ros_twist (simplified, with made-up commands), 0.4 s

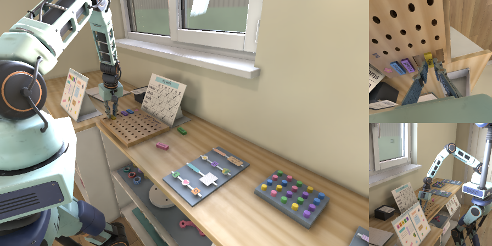R 223 582 809, -11 35 -93, -95 -30 0, 19. Base. Camera 204 -480 1281, 33 82 -48, 92 -38 -2

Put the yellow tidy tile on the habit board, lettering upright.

twist: {linear: {x: 0.001, y: -0.001, z: 0.000}, angular: {x: 0.00, y: 0.00, z: 0.00}}
gripper: {position: 0.034}
cmd_vel: {linear: {x: 0.000, y: 0.000}, angular: {z: 0.000}}
